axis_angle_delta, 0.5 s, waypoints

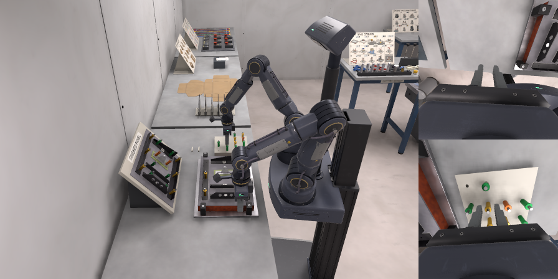R 422 -347 910, 0 0 -100, 13 -99 0, 28. L 299 355 1074, 0 0 -100, 13 -99 0, 22. Base. Camera 255 1279 1966, 14 -83 -54, -99 -15 -3

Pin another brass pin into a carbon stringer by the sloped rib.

right position: -0.1 0.1 -0.2; rotation: -0.61 -0.38 -0.70 0.1; gripper: 0.0
left position: 0.0 0.0 0.0
base: 0.0 0.0 0.0
